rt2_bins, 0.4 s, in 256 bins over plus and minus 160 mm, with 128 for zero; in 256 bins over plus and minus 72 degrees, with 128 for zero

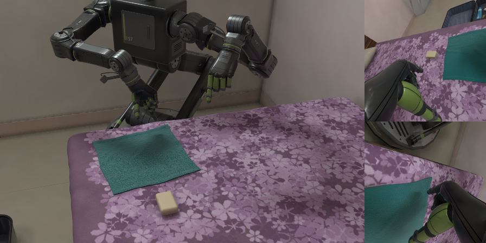R 383 225 91, 45 55 -70, -86 7 -50, 72, tips 15 -12 123, 15 106 124, 6 43 74, -10 40 66, -21 39 60. L 342 478 245, 0 0 -100, -100 0 0, 72, tips 15 12 123, 15 -106 124, 6 -44 74, -10 -40 66, -21 -39 60. Camera 1399 933 861, -74 -41 -54, -49 87 1

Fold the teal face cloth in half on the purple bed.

0 101 136 117 121 157 94 65 128 128 128 128 128 128 128 128 128 128 128 128 128 128 128 128 128 128 128 128 128 65 128 128 128 128 128 128 128 128 128 128 128 128 128 128 128
